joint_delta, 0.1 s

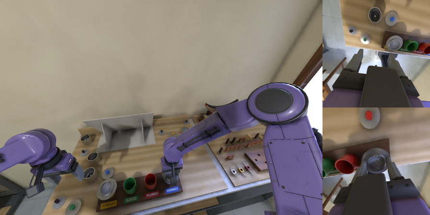R joints 132 16 34 121 -52 -46 83, 394 -110 110, 0 0 -100, 1 -100 0, 58. L joints 147 76 40 129 -43 -106 80, 388 300 245, 0 0 -100, 0 -100 0, 74. Torso joints 764. Base. Camera 137 -15 716, 80 -14 -58, -18 -98 0

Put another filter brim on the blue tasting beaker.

R495496497498495506501488 L500499500499500501500500
